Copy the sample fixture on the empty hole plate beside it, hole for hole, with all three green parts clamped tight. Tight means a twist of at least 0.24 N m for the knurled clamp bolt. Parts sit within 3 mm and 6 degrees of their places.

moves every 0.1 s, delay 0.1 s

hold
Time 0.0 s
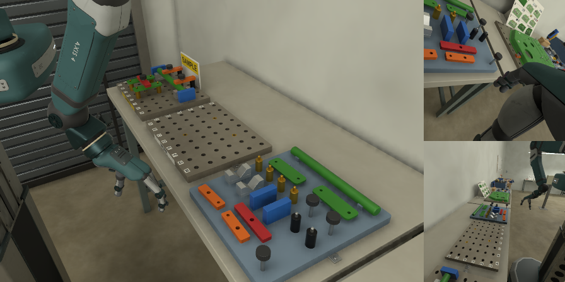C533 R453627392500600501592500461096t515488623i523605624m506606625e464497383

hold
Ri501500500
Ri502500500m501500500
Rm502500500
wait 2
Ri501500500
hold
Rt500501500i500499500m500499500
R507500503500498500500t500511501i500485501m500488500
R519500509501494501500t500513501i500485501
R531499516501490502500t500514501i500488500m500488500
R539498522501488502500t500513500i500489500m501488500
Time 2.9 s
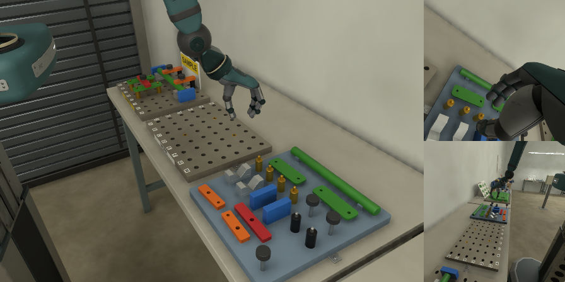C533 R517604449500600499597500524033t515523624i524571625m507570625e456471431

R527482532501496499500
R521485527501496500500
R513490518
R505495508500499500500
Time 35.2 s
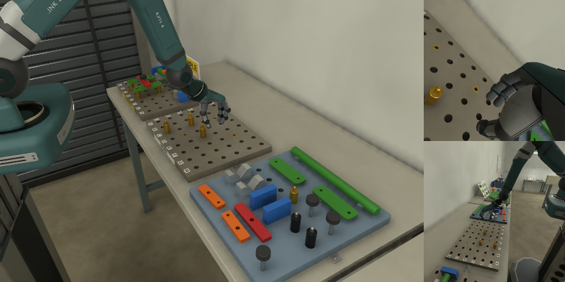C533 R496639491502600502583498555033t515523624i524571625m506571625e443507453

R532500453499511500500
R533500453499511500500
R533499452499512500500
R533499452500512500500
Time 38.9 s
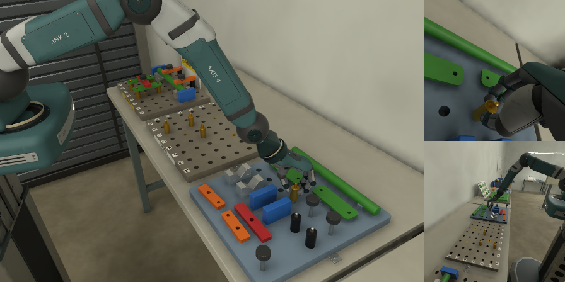C533 R546651422500600500600500503012t516535623i524564625m505560624e467527416

R500478500t501516494i498488496
R498469501
R496465504t501518493
R492468508500498500500t501520492i497487495m500491496
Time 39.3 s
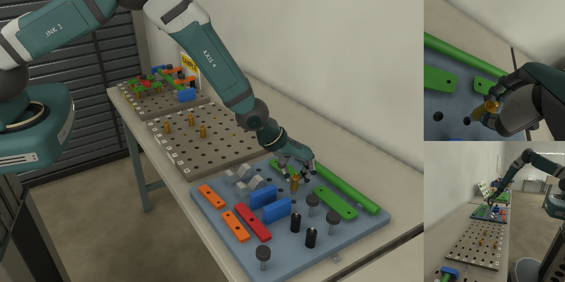C533 R545640422500600500600500503013t516534623i525564625m506560624e462518416

R487476513500497500500i497486495
R479485520500496501500
R473492526500495501500i497487495
R467498531500494500500
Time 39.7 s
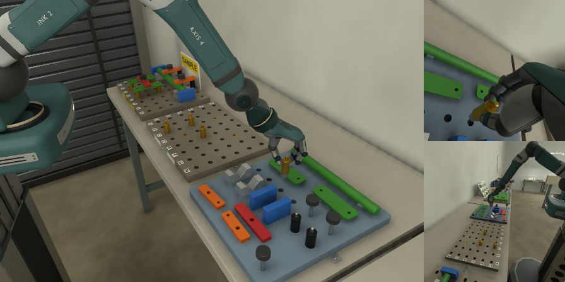C533 R539633428500600500600500507013t516534623i524564625m506560624e458511418

R463502535500493500500
R461503537500492500500
R461503537500491501500
R460503538500491501500t501521492i498485495
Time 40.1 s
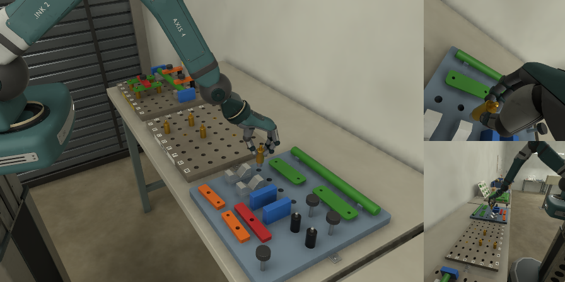C533 R523634442501600500598499518013t516534623i524564625m506560624e453505425

R460504538500490501500
R461503538500490500500
R460503538500490500500
R460503538500489500500
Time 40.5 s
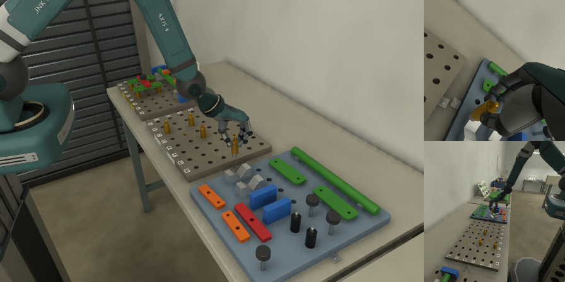C533 R507635457500600499595500532013t516535623i525564625m506560624e448502433

R460503539500489500500t501520492i497486495
R460503539500488501500
R460503539500488501500
R460503539500488500500
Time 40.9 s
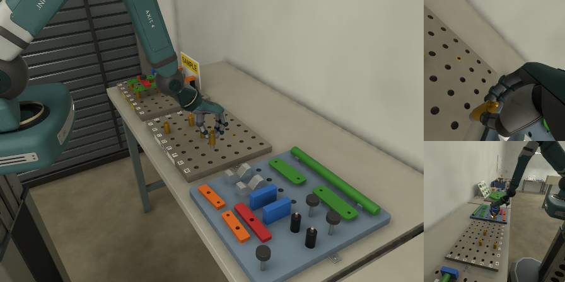C533 R490637472500600499588500548013t516534623i524564625m506560624e443500442

R459504538501487500500
R459504538500487500500
R460504537500487501500
R465504534500489501500
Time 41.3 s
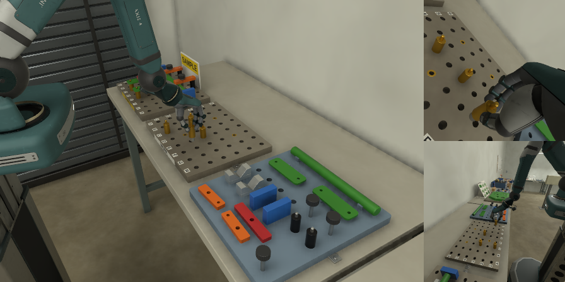C533 R474638487501600499578500563013t516534623i524564625m506560624e437500451

R470507529501490501500
R477513521501493500500
R484518514500495500500
R491520508
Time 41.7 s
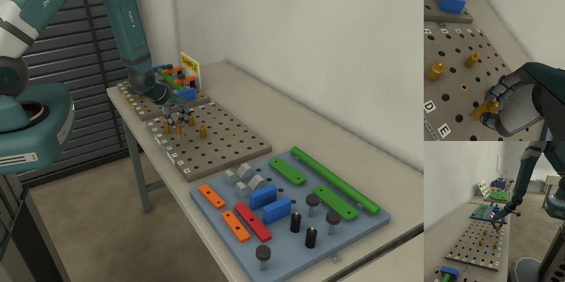C533 R463643497500600499569500572013t516534623i524564625m506560624e433503460

R496517505500499500500
R499510502
Rt500519492m500492496
hold
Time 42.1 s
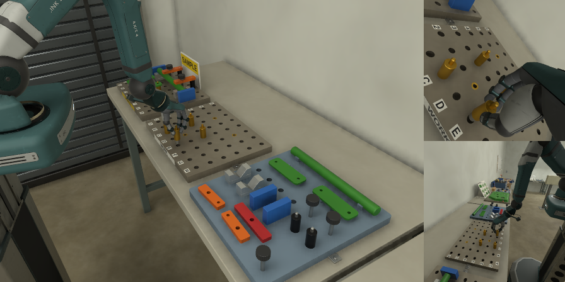C533 R461649498500600499568501574013t516534623i524564625m506560624e435509465

R499499500
hold
hold
R499499498502500498500t501520492i497485495m500491496
R498499496504499496500
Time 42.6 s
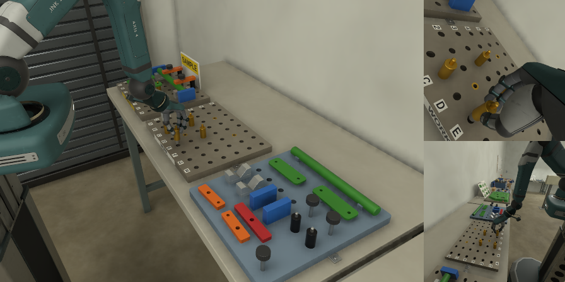C533 R461648498500600500568500574013t516534623i524564625m505560624e435509465

R498503497
R499507499501500499500
R501509500
R500510499
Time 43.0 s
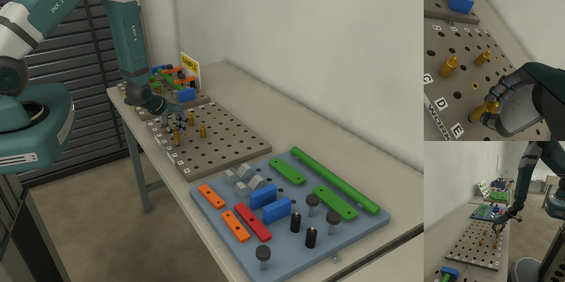C533 R461650498504600503567495574013t516535623i524564625m505560624e436511466

R500510499
R500509500
R500506500
hold
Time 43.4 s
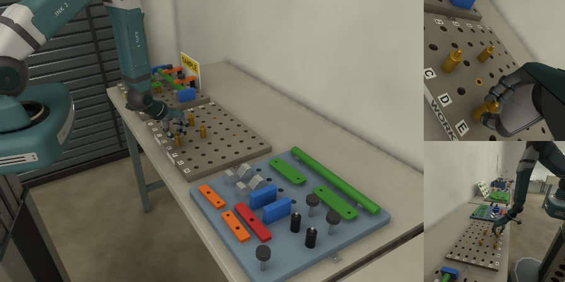C533 R461654498504600503567495574013t516534623i524564625m505560624e438515468

hold
Rt500510497i499492498m501496499
Rt500499500i500499500m500499500
R500500500t500498500i500502500m500502500
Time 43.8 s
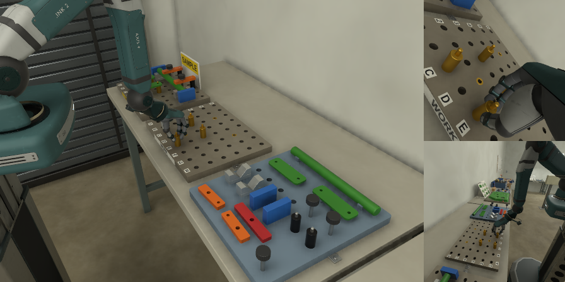C533 R461654498504600503567495574013t516534623i524564625m506561624e438515468

Rt500496500i500504500m499504500
Rt500492500i499508500m500509500
Rt500490501i499508500m501511501
Rt500493501i500503500m501507501
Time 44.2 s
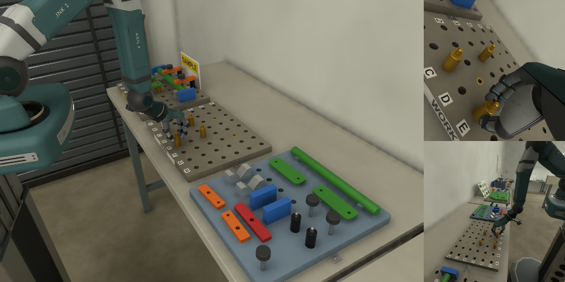C533 R461655498504600503567495574023t515529623i524569625m505565624e438515468

hold
R500493500
R500480500
R501471498
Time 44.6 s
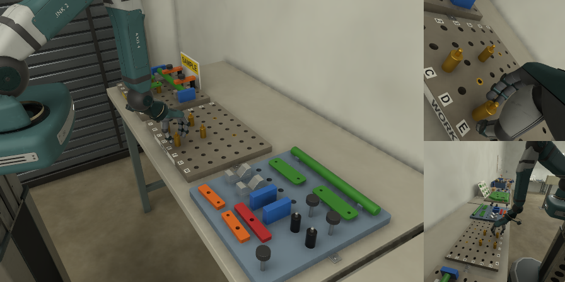C533 R461654498504600503567495574035t515522624i524572625m506572625e437514467

R502469496500501500500
R507474492500503500500
R512482485500505500500
R518490477500507500500
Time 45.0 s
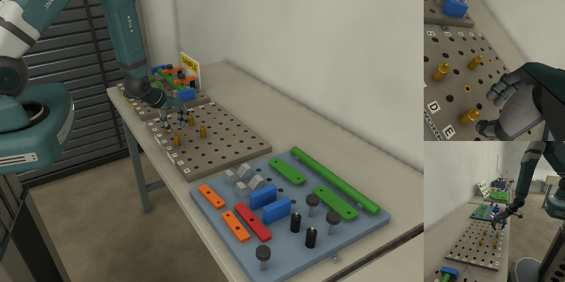C533 R462642496504600503569495573035t515522624i524572625m506572625e433504461

R525495468499510500500
R531498462499513501500
R533499458500514501500
R534499457500514500500
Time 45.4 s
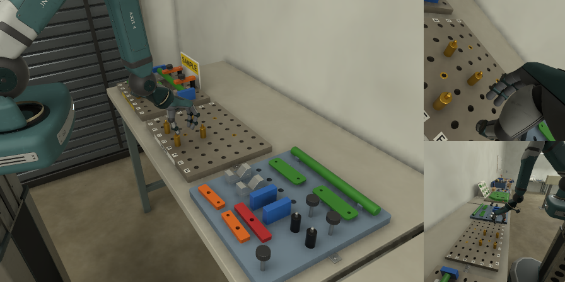C533 R472639484504600502578496562035t515522624i524572625m506572625e437501453

R535499456499514500500
R536500455499514500500
R536500455499514500500
R535499455500514500500
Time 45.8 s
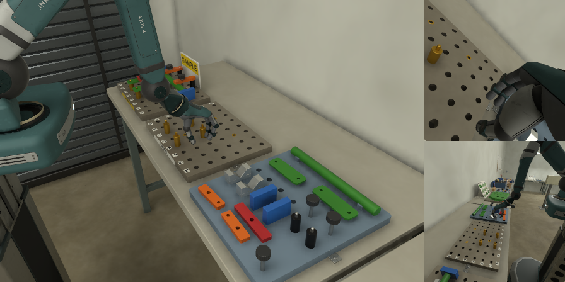C533 R486639467503600501589497545035t515522624i524572625m506572625e444501442

R535499455500513500500
R534499454499513500500
R535499454499512501500
R535499454499512501500
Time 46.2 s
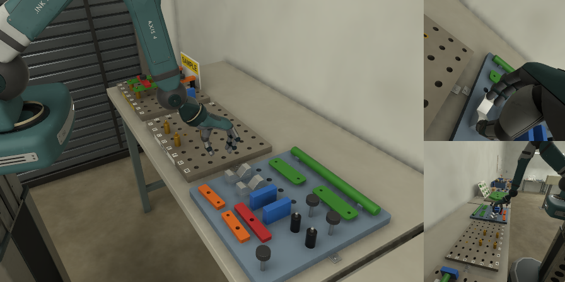C533 R500639450503600501596497527035t515522624i524572625m506572625e449502431

R534499455500511500500
R534499455500511500500
R534499455500510500500
R534499455499510500500
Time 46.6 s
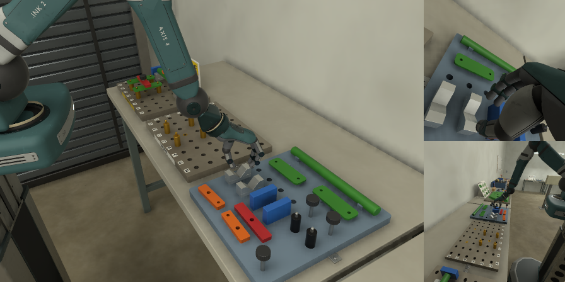C533 R514638432501600500599499511035t515522624i524572625m506572625e453504421

R534499455499509500500
R533499455500509500500
R532499456500508500500
R530500459500507500500
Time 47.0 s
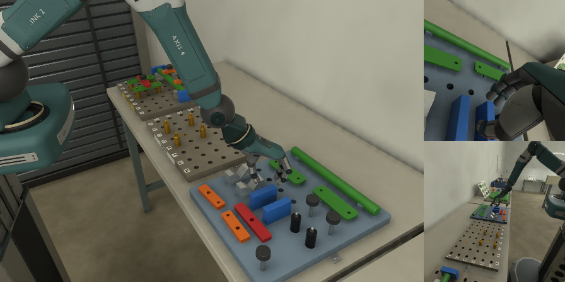C533 R529638414501600500600499497035t515522624i524572625m506572625e457508412

R526502465500506500500
R520507473500504500500
R513514481500503500500
R508522488
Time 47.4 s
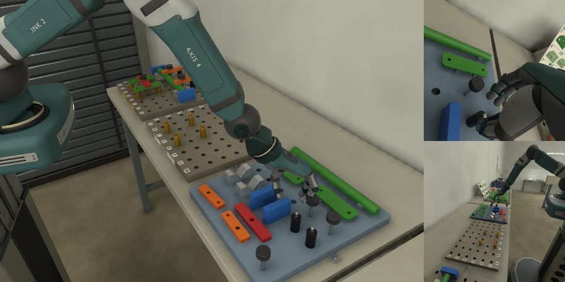C533 R540639400500600500599500488035t515522624i524572625m506572625e460515406

R504530494
R501531498
R499525499
R499515499
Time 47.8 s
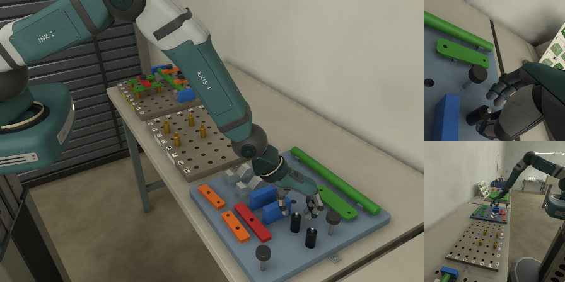C533 R542650397499600500599501487035t515522624i524572625m506572625e465524404

hold
R500501500
hold
R500500500500500500500
R500500500t500511500i500489500m501489500
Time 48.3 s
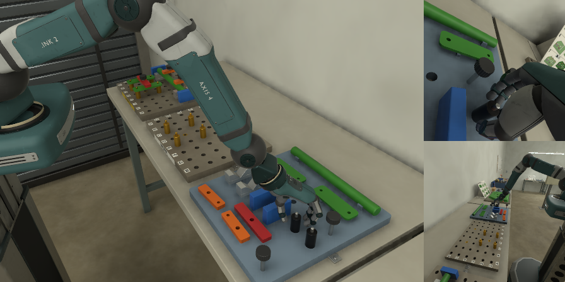C533 R542654397500600500599500487035t515522624i524572625m506572625e466527403

Rt500508499i499496499m500496499
Rt500503500i500496500m500496500
Rt500500501i500496500m500495500
Rt501512497i499493499m500493498
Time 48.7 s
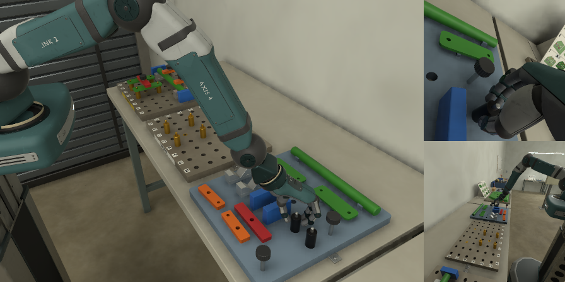C533 R542654397500600500599500487022t515528624i524565625m506565625e466527403

Rt503527490i498486495m499487494
Rt503530487i498485494m499486493
Rt502523491i498488496m500489495
R500499500t502523491i497487495
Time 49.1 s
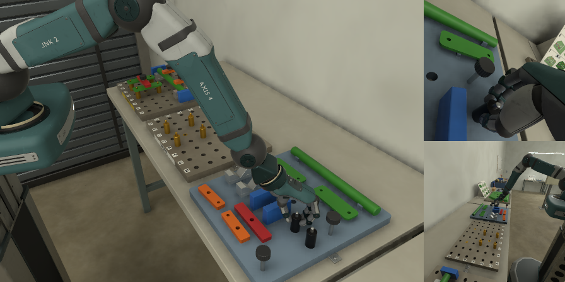C533 R542654397500600500599500487015t515533623i524563625m506562624e466527403

R500497500
R500494500t502521492i498488496
R500492500t502520492m499490496
R500491500
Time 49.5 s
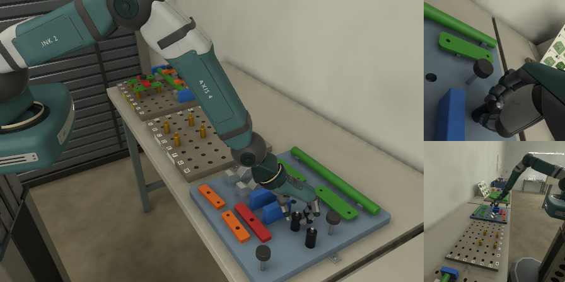C533 R542653397500600500599500487015t515532623i524563625m506562624e466527403

R500489500t502519493i498489496m499491496
R500486500
R500483500t501518494m500492497
R500476500
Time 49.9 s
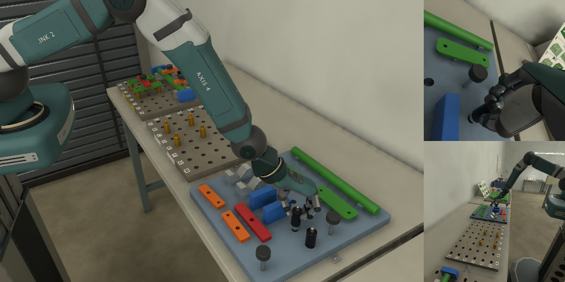C533 R542648397500600500599500487015t515532623i524563625m505562624e465523404

R499467500
R500462500
R500465500
R500475500
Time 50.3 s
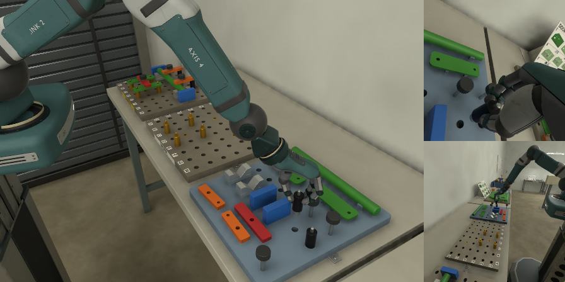C533 R542635397500600500599500487015t515532623i524563625m506562624e460514404

R500488500t502519493m500491496
R500497500
hold
Rt502520492i498489496
B500500503
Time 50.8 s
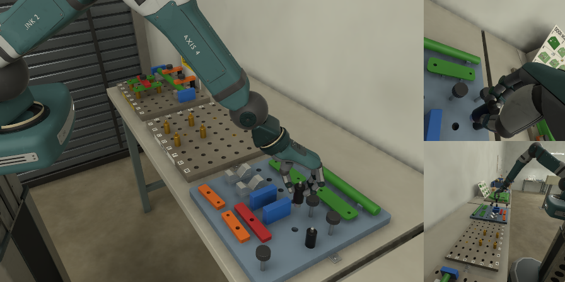C533 R542630397500600500599500487015t515532623i524563625m506562624e457510405

B500500510
Rt502521492i498488496m500490496 B500500522
R500499501t503522492i498487496 B500500534
R500499502 B500500545
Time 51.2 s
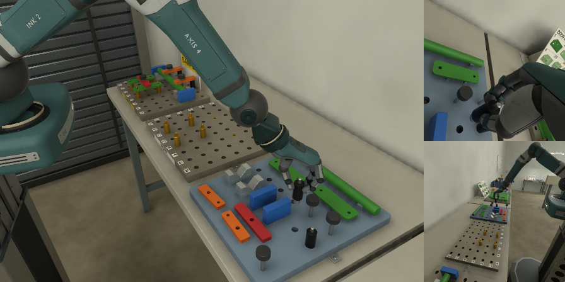C533 R543631402500600500599500490015t515532623i524563625m506562624e457510407

B500500555
Rt502521493i498488496 B500500563
R499499500 B500500570
R499499501t502519493i498489496m500491496 B500500575
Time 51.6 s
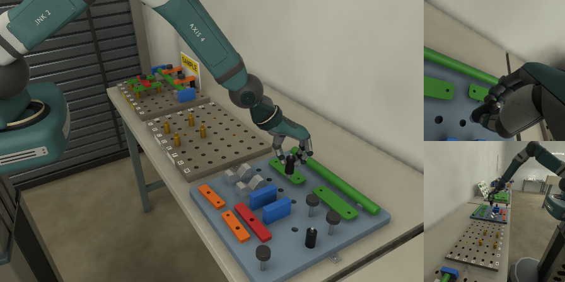C533 R542630428500600500600500505015t515532623i524563625m506562625e457510420

Rt502518493 B500500580
Rt502517494m500492497 B500500581
Ri498490497 B500500582
Rt502518494 B500500579
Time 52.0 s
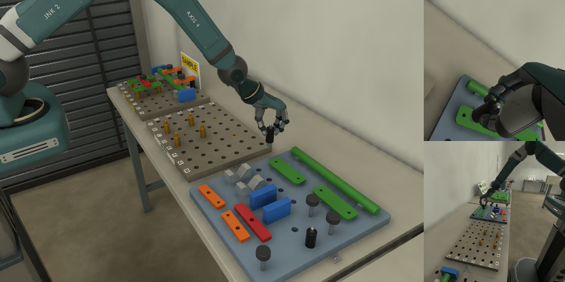C533 R534630466500600500596500527015t515532623i524562625m506562624e453510439

B500500576
B500500571
B500500565
B500500556
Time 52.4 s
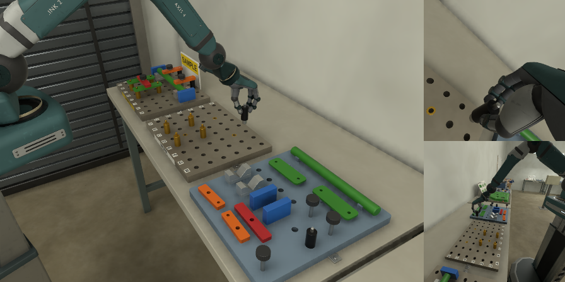C533 R517630500500600500588500548016t515532623i524563625m506562625e444510456

B500500547
R500499499 B500500536
R501500499t502517495 B500500525
B500500512
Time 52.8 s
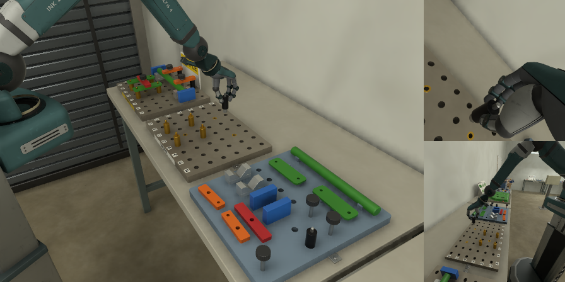C533 R503630520500600500580500560016t515532623i524563625m506562625e437510466

R501499499 B505500506
B518500507
Rt503516494m500493497 B533500512
Rt503516495i498491497 B541500515
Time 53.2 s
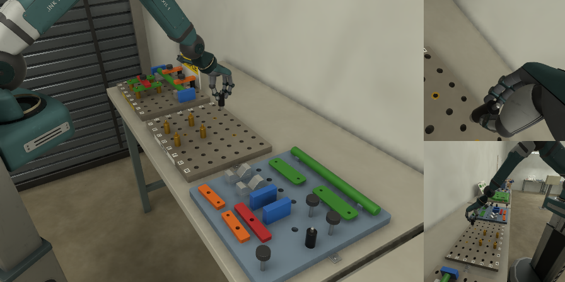C533 R501630525500600500578500562016t515532624i524562625m506562625e437510470

Rt502515495m500494497 B537500514
Rt502516495 B522500509
hold
hold
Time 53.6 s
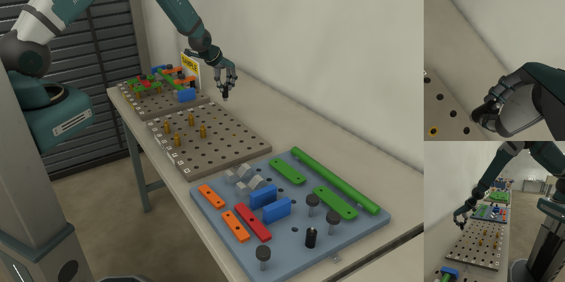C533 R505631543500600499576501565016t515532624i524563625m506562624e443510484

Rt502517494i498490496m499493497
hold
hold
Rt502519493i498489496m500492497
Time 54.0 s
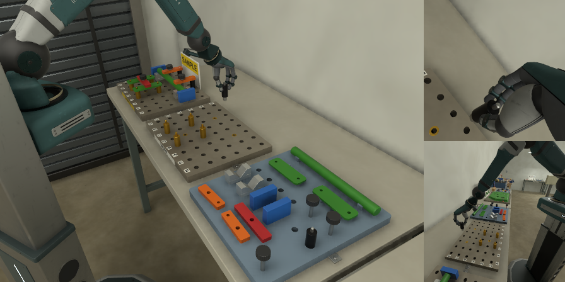C533 R505631543500600500576500565016t515532624i524563625m506562624e443510484

Rt502520493i498488496
Rt503522492i497486495m500490496
hold
hold
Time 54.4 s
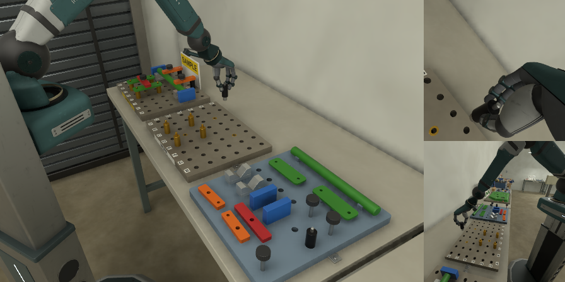C533 R505630542500600500576500565015t515532624i524563625m506562624e443510484

R500510505500499499500t502521493i498486496
R500523511500497499500
R499532515500497499500
R499533516500497499500t502519493i498488496m500492497
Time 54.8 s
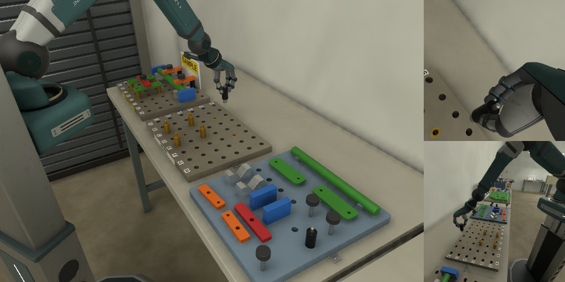C533 R505635544501600500575500567015t515532624i524562625m506562624e444514486

R499527511500497499500t502518494i498489496m500493498
R499519505t502516495i498490497m500494498
R500509502t502515495
Rt502514496i499491497
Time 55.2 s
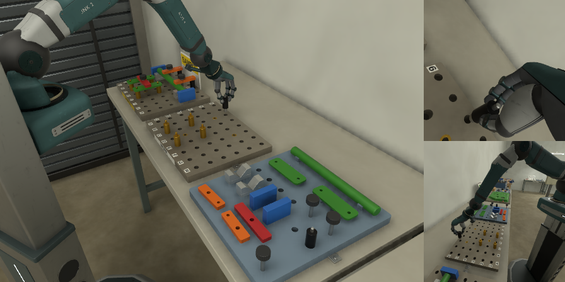C533 R505647549502600499572499569016t515532624i523562625m506562625e447524491

Rm500494498
Rt502513496m500495498
hold
R500500499501501499500t502513496i498492497
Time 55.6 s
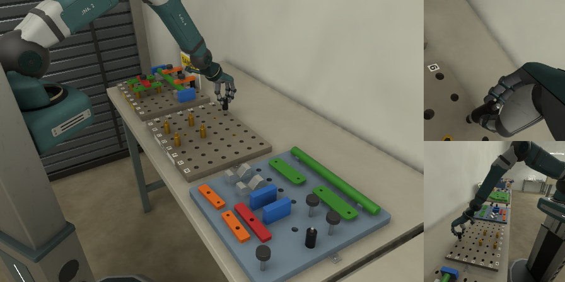C533 R505647549502600500572499569016t515531624i524562625m506562625e447524491

R499501499502502499500
R499504500
R499507500
R500510500500500500500t501515495i498490497m500494498
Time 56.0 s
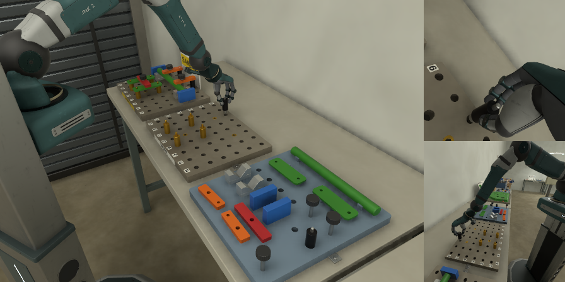C533 R505648549503600502573497568016t515531624i524563625m506562625e447525491

R500510500
R500510500
R500509500
R500505500
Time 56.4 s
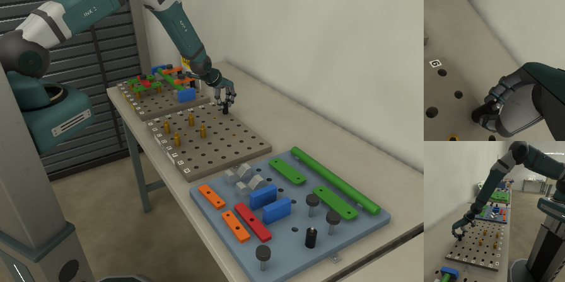C533 R505653549502600501573497568016t515531624i523563625m506562625e448528492

hold
hold
Rt501507498i499495499m500497499
Rt500499500i500499500m500499500
Rt500498500i500502500m500502500
